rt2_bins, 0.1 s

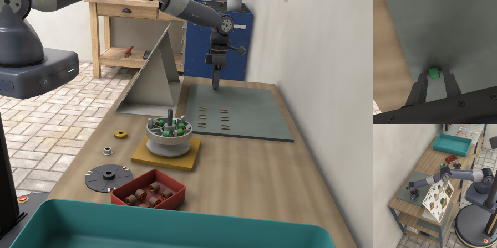R 586 414 32, 0 0 -100, 29 -96 0, 30. Base. Camera 796 -797 445, -22 87 -44, 96 28 7

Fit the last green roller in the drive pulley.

0 128 128 128 128 128 128 185 128 128 128
